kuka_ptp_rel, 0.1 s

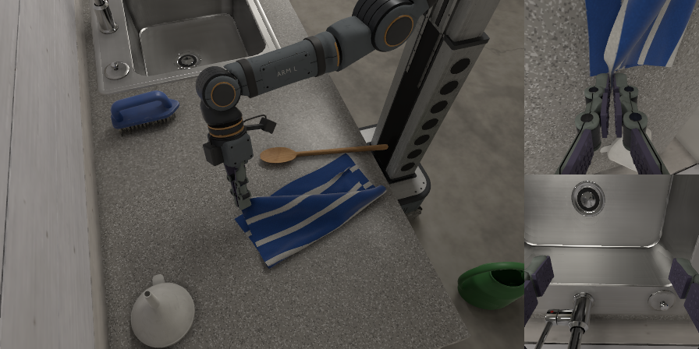R joints 51 0 56 0 -107 0, 641 -216 160, 0 0 -100, 0 100 0, 106. L joints 47 10 41 -20 -86 15, 621 419 63, -2 45 -89, -36 83 43, 2. Torso joints 876. Camera 691 818 765, -15 -53 -84, -96 28 0

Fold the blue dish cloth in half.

R: GRIP(106.0)
L: PTP_REL {A1 -0.21, A2 -0.31, A3 -0.93, A4 -0.59, A5 2.11, A6 1.39}
L: GRIP(5.2)
